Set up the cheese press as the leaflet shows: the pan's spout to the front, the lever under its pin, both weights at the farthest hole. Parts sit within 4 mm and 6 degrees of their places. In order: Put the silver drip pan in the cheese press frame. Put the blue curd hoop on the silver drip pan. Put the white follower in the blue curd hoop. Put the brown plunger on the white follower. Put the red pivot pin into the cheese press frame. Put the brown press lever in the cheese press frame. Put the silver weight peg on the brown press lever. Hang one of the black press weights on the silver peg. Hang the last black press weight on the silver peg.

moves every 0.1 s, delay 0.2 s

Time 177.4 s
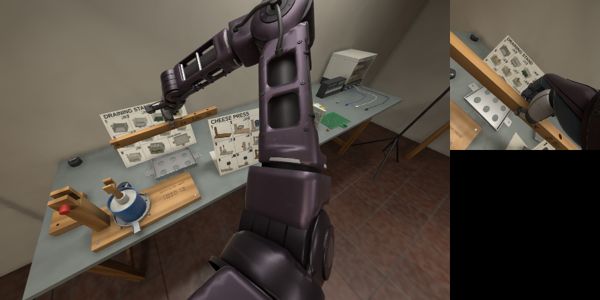C545 R452581366496600504441494580011t514526604i519550605m504550604r491536547l482535543e527509327 E445545

B513561467
B512558469
B511554471
Rt503537480 B510550473
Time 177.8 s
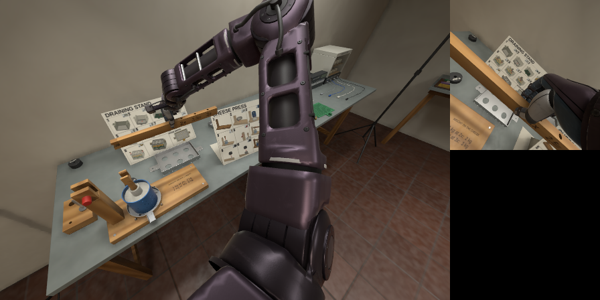C545 R452581366496600504441494581011t514526604i519550605m504550604r491536547l482535543e527509327 E445545

B509544477
B508539479
B507534482
B506528485
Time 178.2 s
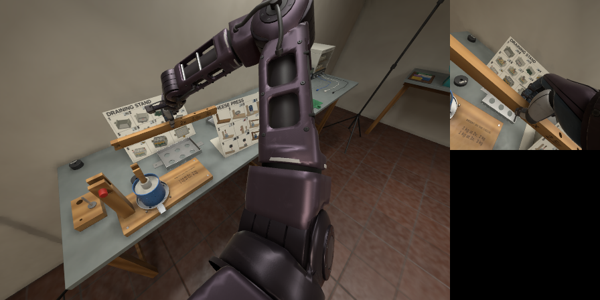C545 R453581367496600504441494581012t513526604i519550605m504550605r491536547l482535543e528509328 E445545

B505523488
B503517491
B502512493
hold
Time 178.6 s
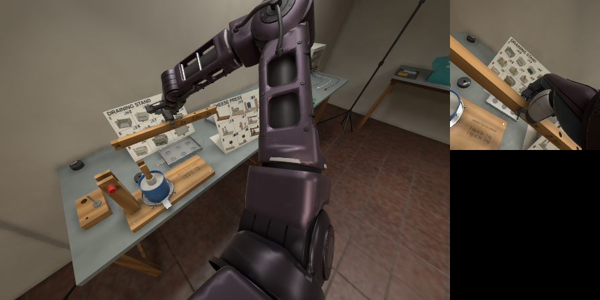C545 R453581366496600504441494581012t513526604i519550605m504550605r491536547l482535543e527509327 E445545

hold
Rt503536481m500487494
hold
hold
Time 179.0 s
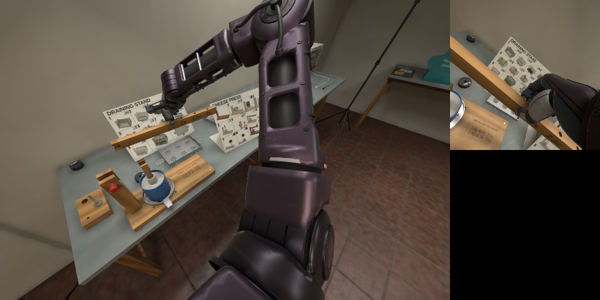C545 R452581366496600504441494581012t512526604i519550605m503550605r491536547l482535543e526509326 E445545

Rm501486493
E513499
E540497
E575495
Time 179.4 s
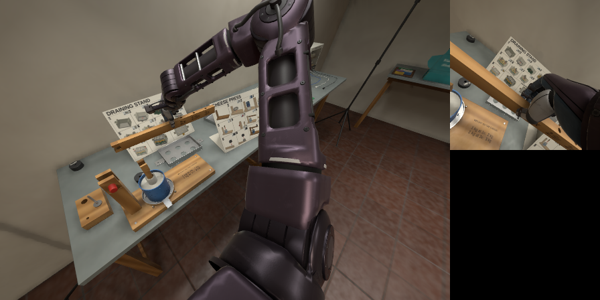C545 R453581366496600504442494581012t511526604i519550605m504551605r491536547l482535543e527509326 E446545

E605492
E620491
E617491
E594493
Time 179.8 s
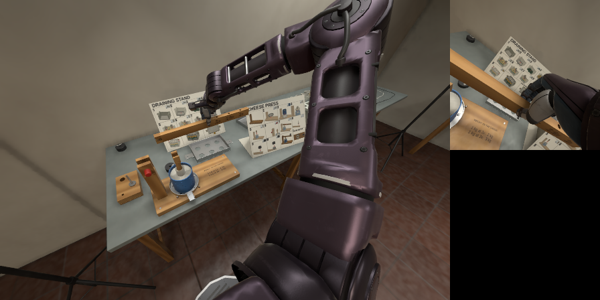C543 R514582374498600505480494598012t510526604i519549605m504551605r491536547l482535543e565509307 E470543

E559496
Rt508536481m500484492
hold
hold
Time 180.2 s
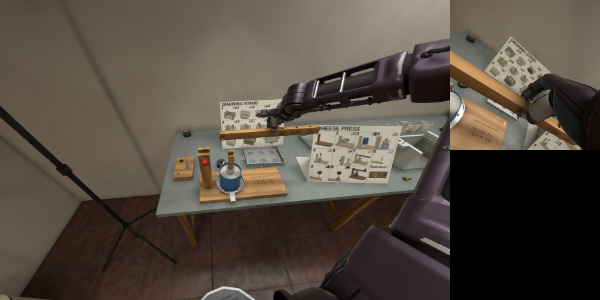C542 R551582366500600506505494600012t510526604i519549605m505551605r491536547l482535543e583510289 E484542

hold
hold
hold
R498502498
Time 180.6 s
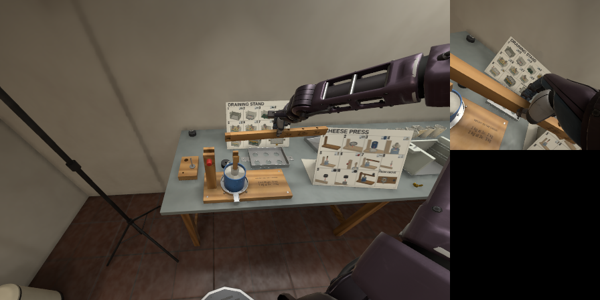C542 R553582366500600506506494600011t510526604i519549605m507551605r491536547l482535543e584510288 E485542

R496505498500501500500t509536481
R491512497500502500500e501509507
R487517496500503500500e503514511
R486522496501503500500
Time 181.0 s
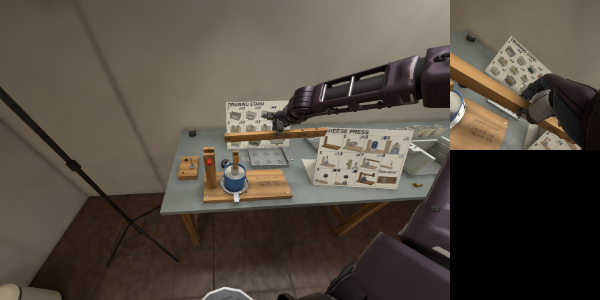C542 R551584366500600506507494600012t511526604i519549605m507551605r491536547l482535543e584511289 E485542

R486522496501502500500
R488523497501502500500
R490522498
R493520499
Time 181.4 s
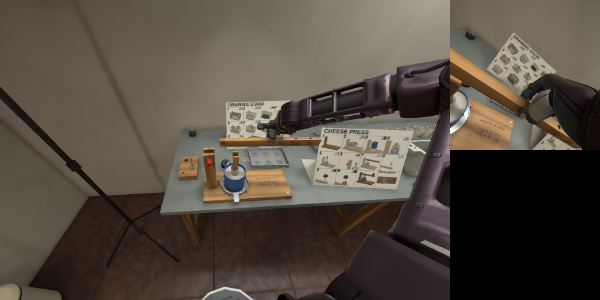C542 R546594364500600506511494599012t511526604i519549605m507551605r491536547l482535543e583516294 E485542

R495516499t509536481
R497511498
R499507498
hold
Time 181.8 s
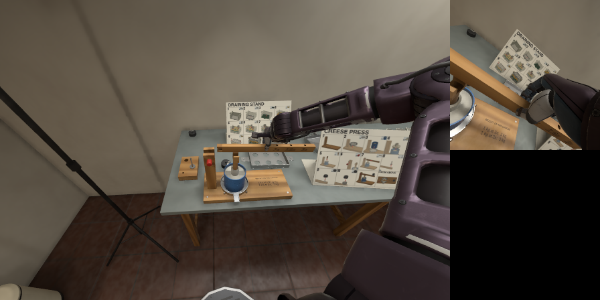C542 R545600364500600507511494599012t513526604i519549605m507551605r491536547l482535543e581520298 E485542

R499500499
hold
Rt503537480i497477488m498488494
hold
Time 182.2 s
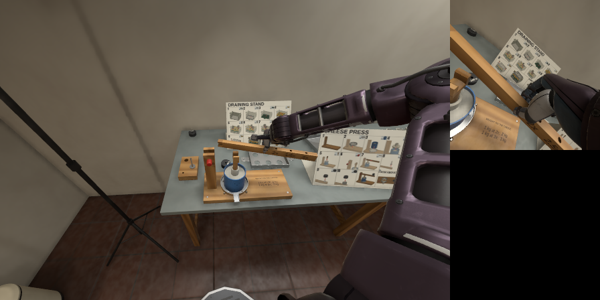C542 R545601364500600507511493599011t517525604i519550605m506548604r491536547l482535543e581520298 E485542

hold
hold
hold
R500499498
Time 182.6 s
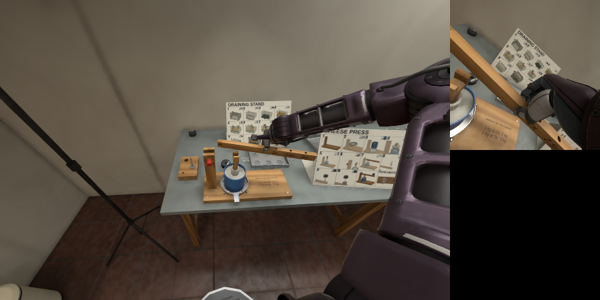C542 R545601364500600507511493599011t516525604i520549605m505549605r491536547l482535543e581520298 E485542

hold
hold
hold
Rt502537480
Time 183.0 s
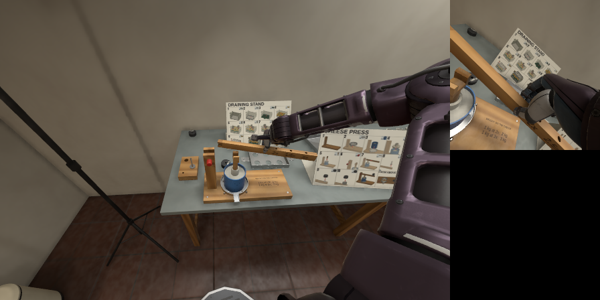C542 R545601364500600507511493599011t516525604i520549605m505549605r491536547l482535543e582520298 E485542

hold
hold
hold
hold
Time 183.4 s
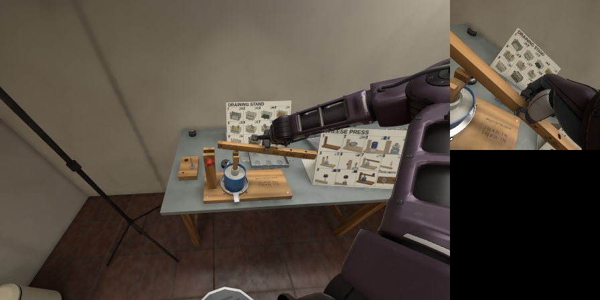C542 R545601364500600507511493599012t513526604i520549605m506550605r491536547l482535543e582520298 E485542

hold
hold
hold
hold
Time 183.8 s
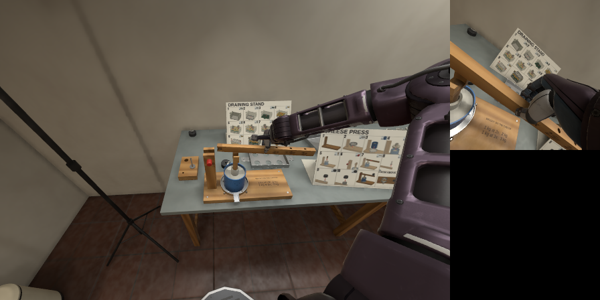C542 R545601364500600507511493599012t512526604i520549605m506550605r491536547l482535543e582520298 E485542

hold
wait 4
Ri496478488m499485492
hold
hold
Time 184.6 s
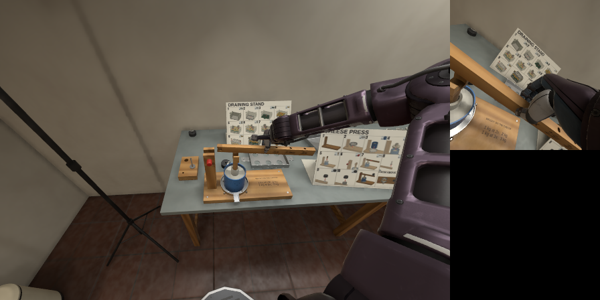C542 R545601364500600507511493599012t512526604i520549605m506550605r491536547l482535543e582520298 E485542

Rt507536481
hold
Rt509536481i496479489m495483491
hold
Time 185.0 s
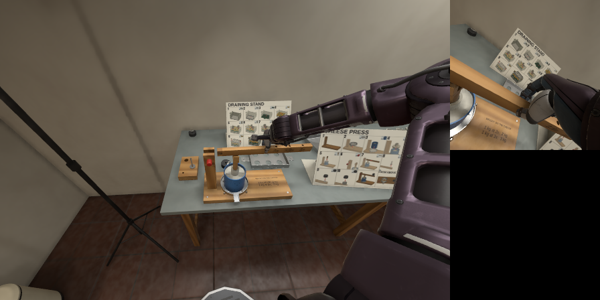C542 R545601364500600507511493599011t511526604i520548605m509551605r491536547l482535543e582520298 E485542

hold
hold
hold
Rt509536480m495483490
hold
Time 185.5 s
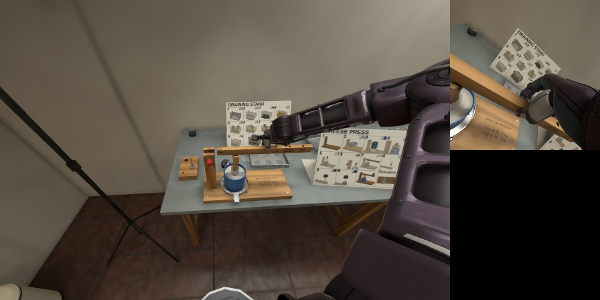C542 R545601364500600507511493599011t512526604i520548605m509551605r491536547l482535543e582520298 E485542

hold
Rt509537480m498485492
Rt507537480m499487494
hold
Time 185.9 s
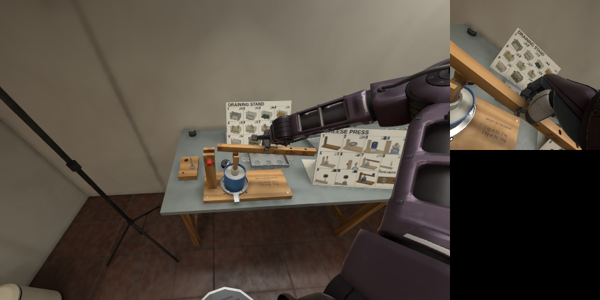C542 R545601364500600507511493599012t515525604i520549605m505549604r491536547l482535543e582520298 E485542

Rt503538480m500490495
hold
hold
Rt502538480m498489494
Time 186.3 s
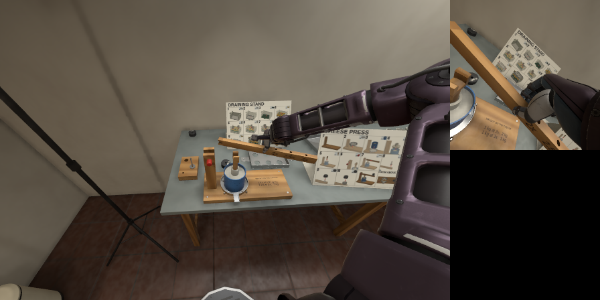C542 R545601364500600507511493599011t518525605i520549605m506548604r491536547l482535543e582520298 E485542

hold
hold
Rm500490495
hold
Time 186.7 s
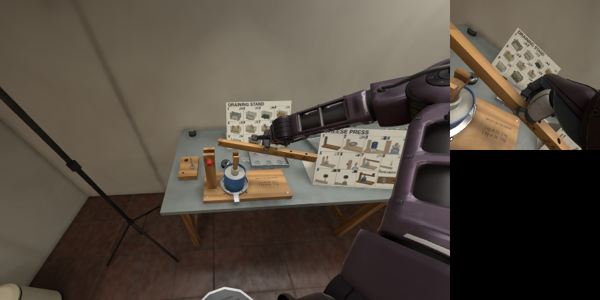C542 R545601364500600507511493599011t516525605i520550605m504548604r491536547l482535543e582520298 E485542

hold
Rt502537480
hold
hold
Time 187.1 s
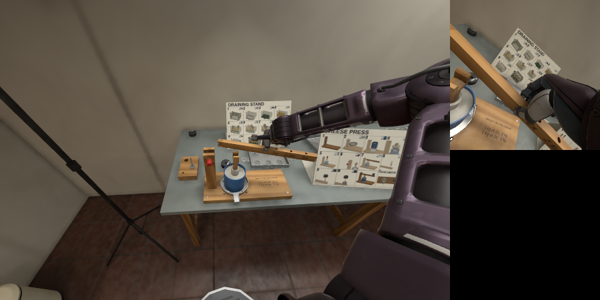C542 R545601364500600507511493599011t516525605i520550605m504549604r491536547l482535543e582520298 E485542

hold
hold
Rm500487494
hold
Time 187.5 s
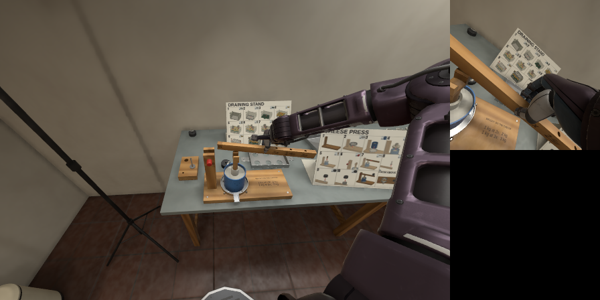C542 R545601364500600507511493599012t513526604i520549605m504550605r491536547l482535543e582520298 E485542

hold
hold
Rt503531485i496481491m500489495
Rt503528488i497483492m500491496
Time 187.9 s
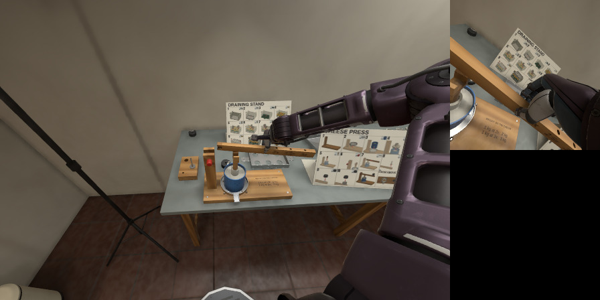C542 R545601364500600507511493599012t513526604i520549605m505550605r491536547l482535543e582520298 E485542

Rt502525491i496485494m500492497
Rt503523491i495488495
Rt506522492i495490496m499491496
Rt507521493
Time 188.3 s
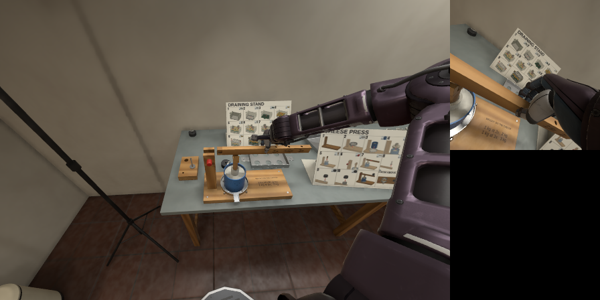C542 R545601364500600507511493599012t510525604i521548605m506552606r491536547l482535543e582520298 E485542

Rt506520493m499492496
Rt505519493m499493497
Rt504519494m500495498
hold
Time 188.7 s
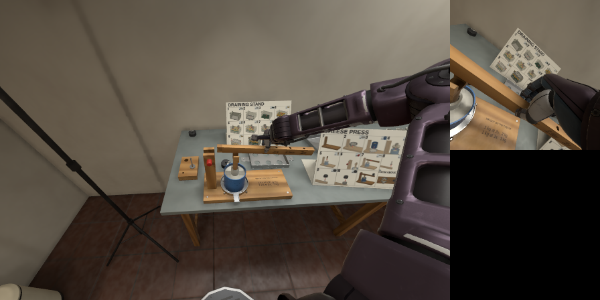C542 R545601364500600507511493599013t513525605i520549605m505551605r491536547l482535543e582520298 E485542

hold
hold
Ri498489495
hold
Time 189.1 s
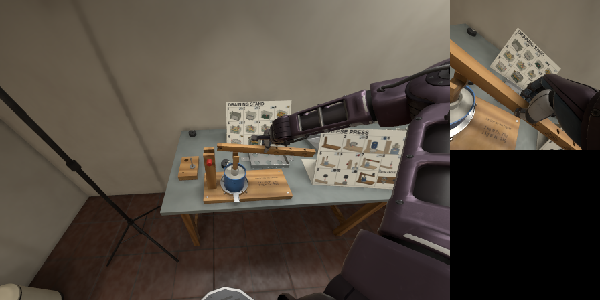C542 R545601364500600507511493599013t513525605i520550605m505551605r491536547l482535543e582520298 E485542

hold
hold
hold
hold
